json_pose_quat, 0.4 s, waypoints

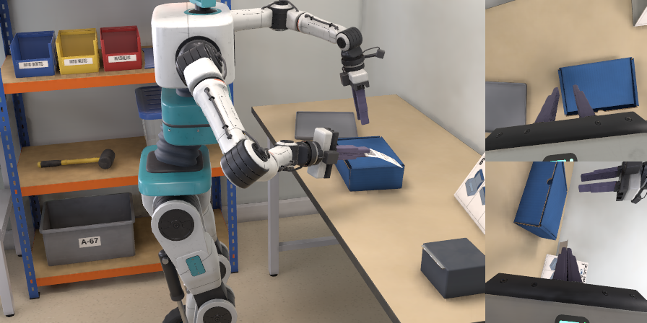R 493 -142 145, 90 40 -19, 17 7 98, 0. L 561 130 146, 21 0 -98, 1 -100 0, 36. Base. Camera 26 -1814 857, 7 92 -40, 100 -9 -2
{"right": {"position": [0.493, -0.142, 0.145], "rotation": [0.347, 0.423, 0.645, 0.534], "gripper": 0.000}, "left": {"position": [0.561, 0.130, 0.146], "rotation": [0.000, -0.994, -0.003, -0.106], "gripper": 0.036}, "base": [0.000, 0.000, 0.000]}

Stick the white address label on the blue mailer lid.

{"right": {"position": [0.503, -0.026, 0.136], "rotation": [0.352, 0.429, 0.641, 0.530]}, "left": {"position": [0.563, 0.125, 0.145]}}
